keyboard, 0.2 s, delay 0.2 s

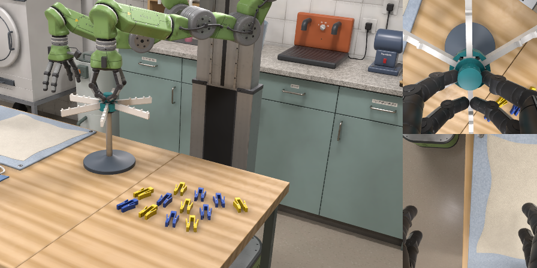R -496 576 1841, 0 100 0, -40 0 -91, 126, tips 18 -74 147, 18 74 147, -18 74 147, -18 -74 147. L -267 504 1494, 0 100 0, 100 0 0, 23, tips 18 19 147, 18 -20 146, -18 -8 142, -18 8 142. Base. Camera 741, 2 38 92, 100 -5 0

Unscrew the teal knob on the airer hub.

L> d6 w5 q25 x15 thumb 0 2 0 index 0 -1 1 middle 0 -1 0
